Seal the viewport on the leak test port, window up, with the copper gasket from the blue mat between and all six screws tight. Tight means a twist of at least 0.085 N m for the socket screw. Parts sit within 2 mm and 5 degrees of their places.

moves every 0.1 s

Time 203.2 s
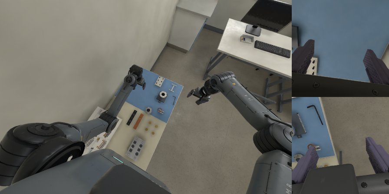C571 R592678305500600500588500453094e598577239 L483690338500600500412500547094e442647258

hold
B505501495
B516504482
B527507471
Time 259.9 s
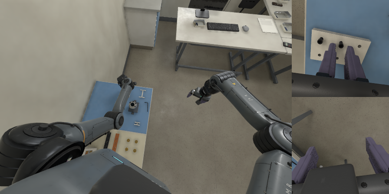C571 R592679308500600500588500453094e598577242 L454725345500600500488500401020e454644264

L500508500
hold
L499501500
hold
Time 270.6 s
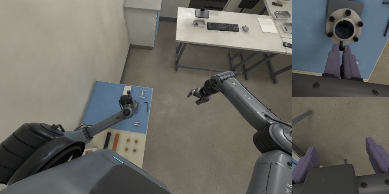C571 R592679308500600500588500453094e598577242 L468704295500600500599500485009e410649241

L500507500
L500504499
hold
hold
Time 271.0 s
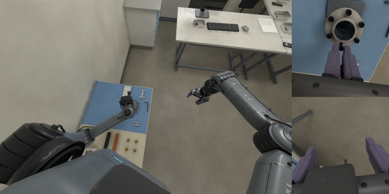C571 R592679308500600500588500453094e598577242 L468706295500600500599500485009e412649239

L500500501
hold
L500503501
L500506500
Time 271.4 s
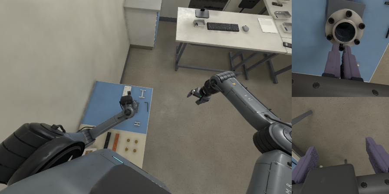C571 R592679308500600500588500453094e598577242 L468707296500600500599500485009e413649238

L500507499
L500506499500500500514
L499503501500500500511
L499501501500500500500
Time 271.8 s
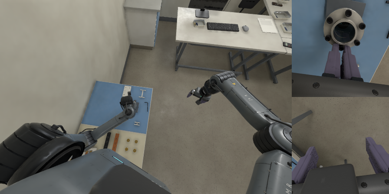C571 R592679308500600500588500453094e598577242 L468709295500600500599500484009e415650236

hold
hold
hold
hold
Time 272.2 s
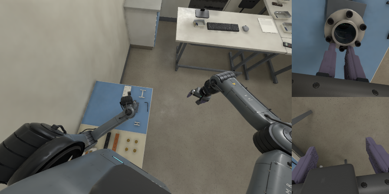C571 R592679308500600500588500453094e598577242 L468709295500600500599500485020e416650235

L500493500500501500500
L499486501500504500500
L496485506500510500500
L494487509500515500500
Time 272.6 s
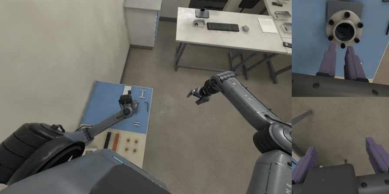C571 R592679308500600500588500453094e598577242 L467704297500600500597500474020e411649240

L492491511500517500500
L491494513500517500504
L491496513500517499500
L490496514500517499500
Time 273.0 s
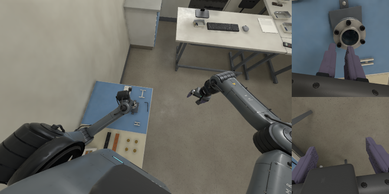C571 R592679308500600500588500453094e598577242 L463701303501600500587500450023e410649240

L490497514500517500500
L490498515500517501500
L490499515500518500500
L490499515500518500500
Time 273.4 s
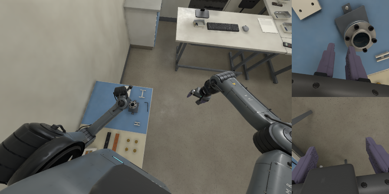C571 R592679308500600500588500453094e598577242 L459701309500600500570500428024e413649239

L491499513500516500500
L491498512501514500500
L494499507501509500500
L498500502500503500500
